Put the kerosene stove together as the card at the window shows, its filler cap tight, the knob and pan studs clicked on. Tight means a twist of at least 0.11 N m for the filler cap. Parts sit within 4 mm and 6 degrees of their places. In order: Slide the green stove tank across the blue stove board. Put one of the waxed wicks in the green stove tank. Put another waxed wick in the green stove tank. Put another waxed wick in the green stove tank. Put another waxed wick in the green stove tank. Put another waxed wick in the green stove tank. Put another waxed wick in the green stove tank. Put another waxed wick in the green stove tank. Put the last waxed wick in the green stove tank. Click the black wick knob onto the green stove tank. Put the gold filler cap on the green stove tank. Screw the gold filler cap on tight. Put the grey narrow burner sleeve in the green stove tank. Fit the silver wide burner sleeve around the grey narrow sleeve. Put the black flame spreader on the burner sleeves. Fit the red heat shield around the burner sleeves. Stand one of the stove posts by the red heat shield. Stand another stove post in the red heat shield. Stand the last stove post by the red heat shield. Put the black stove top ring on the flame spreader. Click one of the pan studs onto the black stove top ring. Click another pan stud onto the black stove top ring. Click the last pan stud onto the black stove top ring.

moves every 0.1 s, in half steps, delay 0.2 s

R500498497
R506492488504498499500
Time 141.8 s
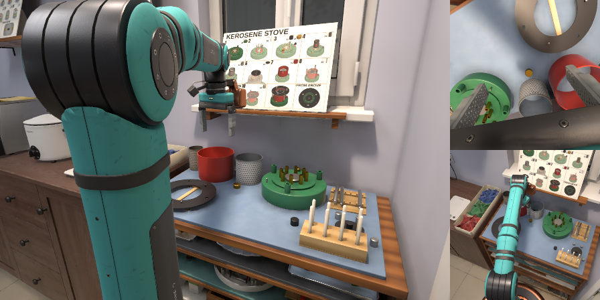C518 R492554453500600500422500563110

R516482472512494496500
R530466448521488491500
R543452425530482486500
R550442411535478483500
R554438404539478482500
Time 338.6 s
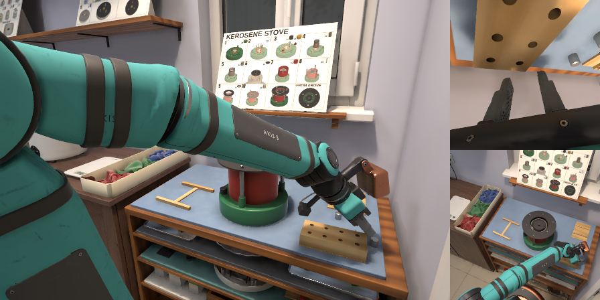C518 R584600383563577509487500599036

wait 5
R498498500
hold
hold
R512514502
R526532501
R536542503
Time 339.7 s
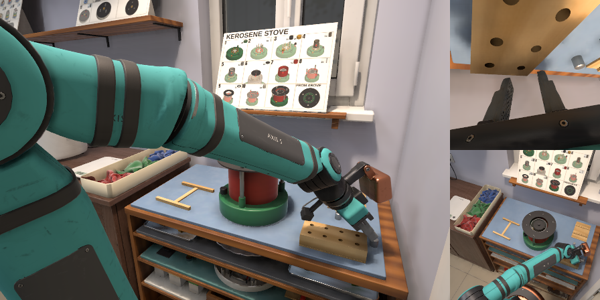C518 R585602383564576509487500599036

R532538502
R520522503
R508508499500500500472
hold
hold
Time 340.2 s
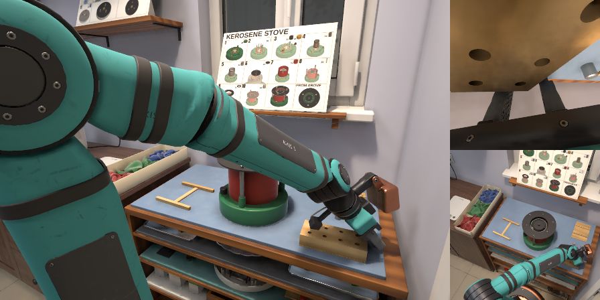C518 R591609383564577509487500599036

R498498500
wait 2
R498496500
R498488500
R498476500
R496454501
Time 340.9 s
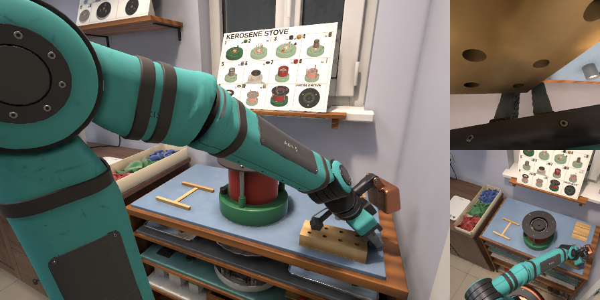C518 R591609383564577509487500599017

R491434507
R479412521500494500500
R467400538500488500500
R454400556500478500500
R444408570500474500500
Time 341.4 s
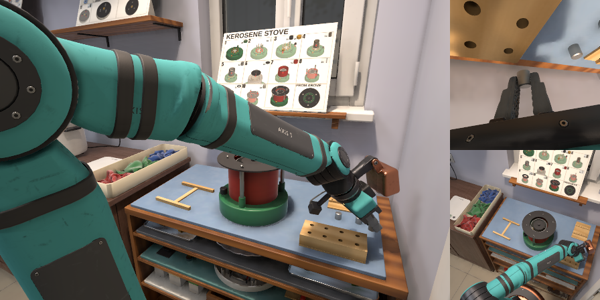C518 R590599385564577509486500599017

R438418579502468500500
R432426584502466500500
R427432587502462501500
R424434590502462501500
R422438589502460501500
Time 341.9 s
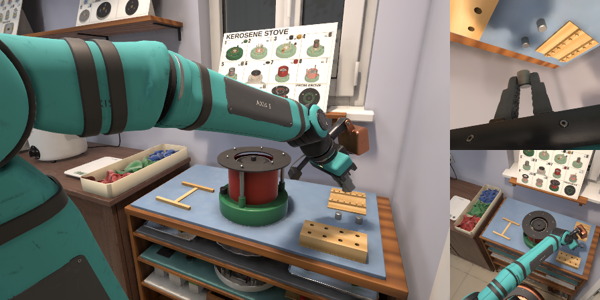C518 R576578402560577523464500593017

R420440590502460501500
R417444591502458501500
R415448590500460500500
R413456590500460500500
R410460592502462501500
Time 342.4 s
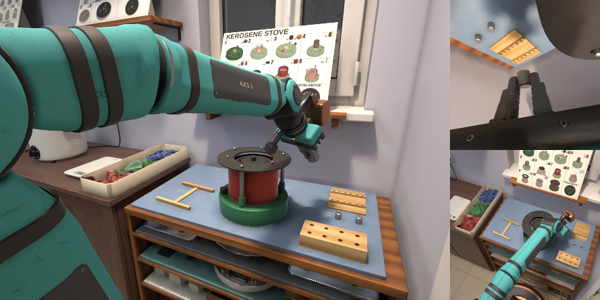C518 R559564422551577540438500578017

R406466590501464501500
R405474589501466501500
R408488583501470502500
R416502574501474502500
R439520552501482502500
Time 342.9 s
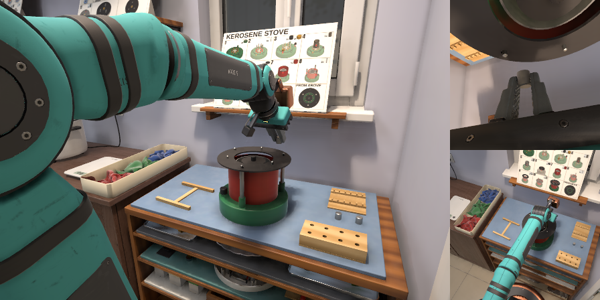C518 R539557442538577552419501559017

R464530533
R485524514
hold
hold
R499500498500498500500
